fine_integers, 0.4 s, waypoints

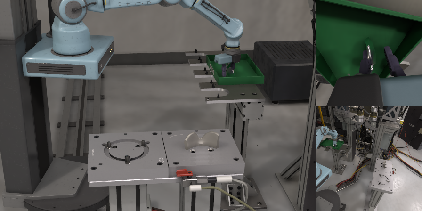R 687 281 689, 1 0 -100, -82 -57 0, 32. Base. Camera 632 -1888 1508, -11 90 -42, 99 12 0
68650,28089,68863,-27785,14628,-86,3201,0,0,0

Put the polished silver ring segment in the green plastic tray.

68732,28143,69175,-27792,14637,-94,3592,-2,-1,2
